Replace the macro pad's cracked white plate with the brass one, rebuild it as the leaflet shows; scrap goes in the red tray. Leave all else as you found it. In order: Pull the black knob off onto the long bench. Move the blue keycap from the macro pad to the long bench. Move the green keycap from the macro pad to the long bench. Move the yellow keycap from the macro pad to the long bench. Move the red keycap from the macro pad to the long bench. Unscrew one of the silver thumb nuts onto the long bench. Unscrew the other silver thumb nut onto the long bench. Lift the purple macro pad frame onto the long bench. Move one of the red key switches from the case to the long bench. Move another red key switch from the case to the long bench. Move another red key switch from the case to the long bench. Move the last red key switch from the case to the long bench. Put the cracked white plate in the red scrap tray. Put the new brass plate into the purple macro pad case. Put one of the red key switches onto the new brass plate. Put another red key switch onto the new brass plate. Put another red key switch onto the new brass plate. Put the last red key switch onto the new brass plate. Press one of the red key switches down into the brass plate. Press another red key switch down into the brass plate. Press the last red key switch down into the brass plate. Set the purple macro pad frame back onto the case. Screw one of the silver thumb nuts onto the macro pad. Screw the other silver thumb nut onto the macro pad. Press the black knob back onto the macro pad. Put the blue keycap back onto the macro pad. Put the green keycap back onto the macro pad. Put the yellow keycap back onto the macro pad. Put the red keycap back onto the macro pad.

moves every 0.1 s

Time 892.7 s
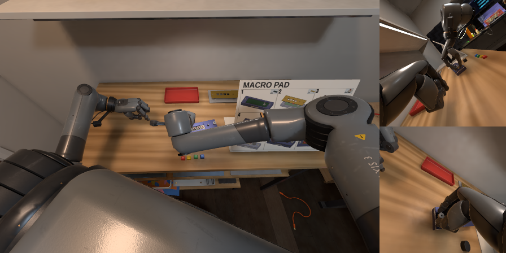C556 R495639346502600506521494598012t517531624i525559625m506560625r487540567e570559296 L452633354549587507414550492000t523456581i523453624m506456575r487459567e409610267 E522556

Rt500504500i500499499m500495500
Rt500499500m500495500
Rt500499500i500500499m500497500
Rt501505499i499494499m500499499
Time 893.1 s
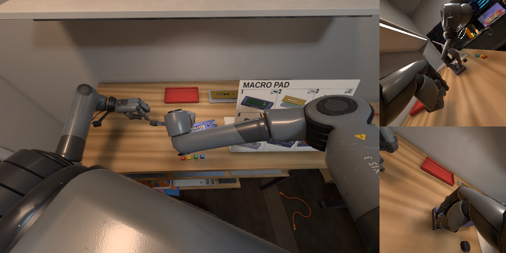C556 R495638346502600506521494598010t517531624i525559625m506556625r487540567e570559296 L452633354549587507414550492000t523456581i523453624m506456575r487459567e409610267 E522556

Rt501509498i499492499m500498498r500500497
Rt501506499i499494499m500499499
Rm500498499r500500497
Rt501506498i500494498r500500497
Rt501507498m500497499r500500497
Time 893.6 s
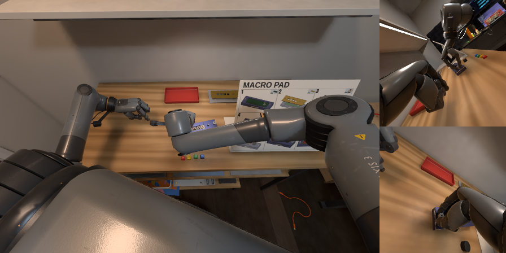C556 R495639346502600506521494598008t516532624i524557625m506556624r487540563e570559296 L452633354549587507414550492000t523456581i523453624m506456575r487459567e409610267 E522556

Rr500500497
Rr500500497
Rr500501498
R500500499500496500500r500501498
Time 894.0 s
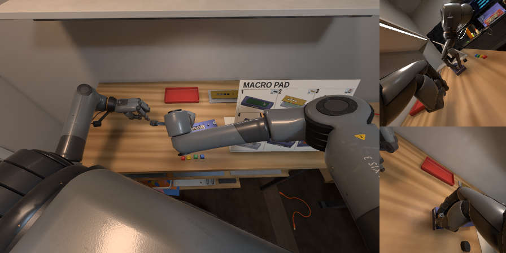C556 R495639346502600506521494598007t516533623i524557625m506556624r487540559e570559296 L452633354549587507414550492000t523456581i523453624m506456575r487459567e409610267 E522556

R500500499500492500500t501507498
R501500499500487500500t501508498i499493498r500501498
R501500499500483500500t501509498e512491498
R501499499500481500500m500497498r500501499e513489498
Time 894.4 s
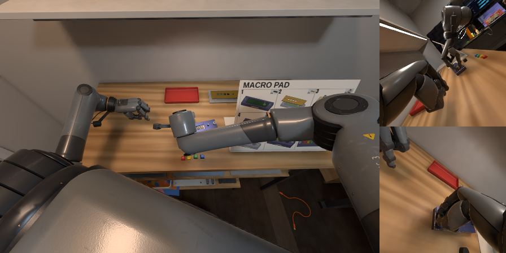C556 R495639346501600506503494600007t516533623i524557625m506556625r487542557e574557295 L452633354549587507414550492000t523456581i523453624m506456575r487459567e409610267 E522556

R501499499500481500500i499492497r500501499e512491498
R501499499500481501500e513492497
R501499500500481501500
R502499499500481500500
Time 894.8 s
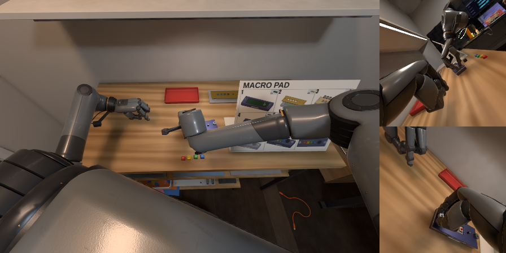C556 R495638346499600506479494597007t516533624i524557625m506556624r486543557e579553294 L452633354549587507414550492000t523456581i523453624m506456575r487459567e409610267 E522556

R502500499500482500500
R502500500500485500500
R502499501500489500500
hold
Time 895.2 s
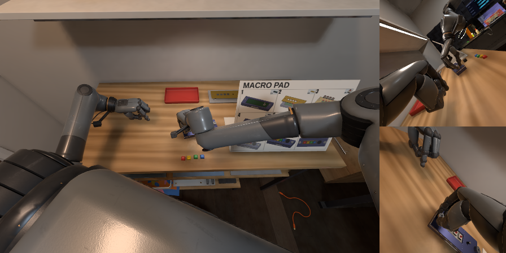C556 R494638346498600506454494589007t516533624i524557625m506556624r486543556e582551293 L452633354549587507414550492000t523456581i523453624m506456575r487459567e409610267 E522556

hold
hold
hold
Rt503509497m500498499
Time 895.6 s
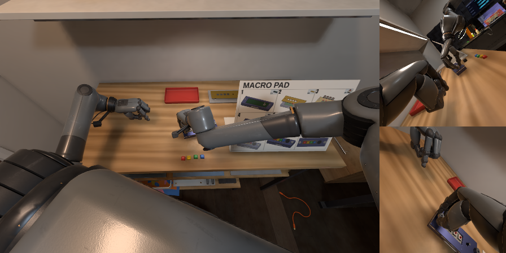C556 R494638346498600506453494588007t516533624i524557625m506556624r486543556e582551293 L452633354549587507414550492000t523456581i523453624m506456575r487459567e409610267 E522556

R501500500500500500500
hold
hold
R501499500
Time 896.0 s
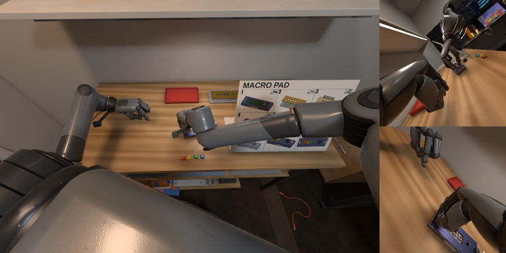C556 R494638346498600506453494588007t517533623i524557625m506556624r486543556e582551293 L452633354549587507414550492000t523456581i523453624m506456575r487459567e409610267 E522556

R501498500
R500496500
R500495500
R500496500
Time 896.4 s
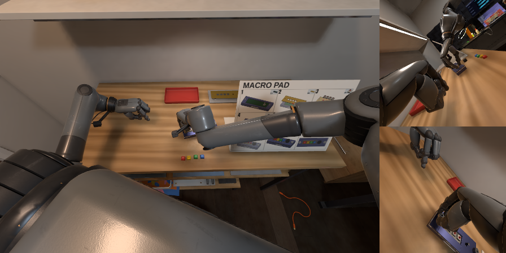C556 R494637346498600506453494588007t517533623i524557625m506556624r486543556e582550293 L452633354549587507414550492000t523456581i523453624m506456575r487459567e409610267 E522556

R500497500
R499498500
hold
hold
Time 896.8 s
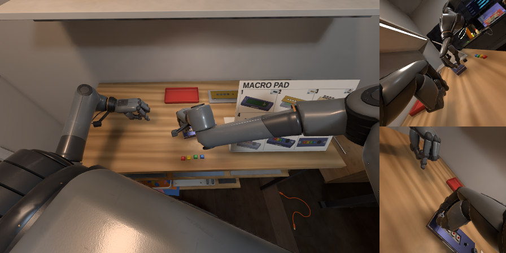C556 R494636346498600506453494588007t517533623i524557625m506556624r486543556e582549293 L452633354549587507414550492000t523456581i523453624m506456575r487459567e409610267 E522556

hold
R501496499500501500500
R501493497500502500500
R501495491500507500500t501508498i499491497m500499500e500496500
R501500485500513500500 Le500501500
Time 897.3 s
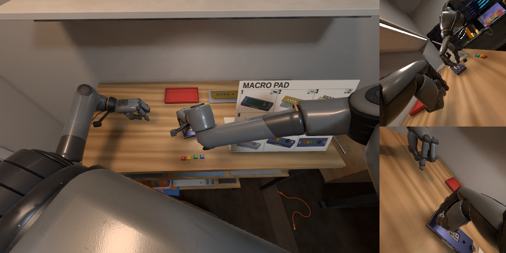C556 R495635345498600506458494590007t517533623i524557625m506556624r486543556e583549293 L452633354549587507414550492000t523456581i523453624m506456575r487459567e409610267 E522556

R500503483500516500500
R501504483500516500500
R501502483500515500500
R502503482500515500500e495507501
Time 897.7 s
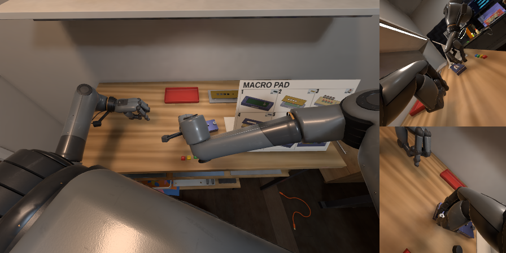C556 R496635337499600507480493598007t516533623i524556625m506556624r486543556e582553293 L452633354549587507414550492000t523456581i523453624m506456575r487459567e409610267 E522556

R502503483500515500500e493507502
R501504484500515500500e492509502
R500509486499512499500
R500512488499507499500
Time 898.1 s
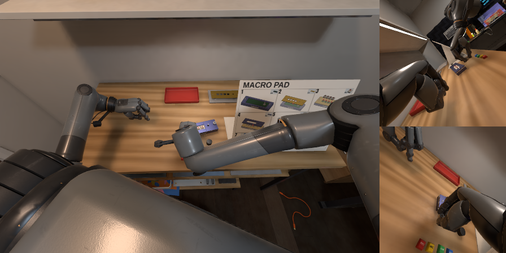C556 R496637331500600507499493600007t516533623i524556625m506556624r486543556e579556294 L452633354549587507414550492000t523456581i523453624m506456575r487459567e409610267 E522556

R501515493500503500500
R500514496
R501511498
R501507500
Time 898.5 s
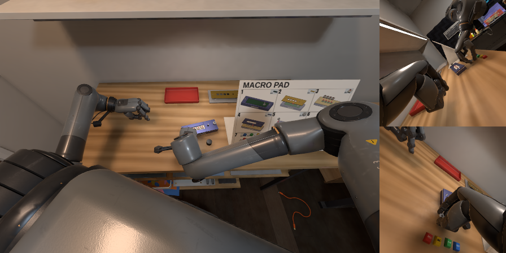C556 R497643328501600506503494600007t516533623i524556625m506556624r486543556e578561294 L452633354549587507414550492000t523456581i523453624m506456575r487459567e409610267 E522556

R500504500
hold
R500500499
hold
hold
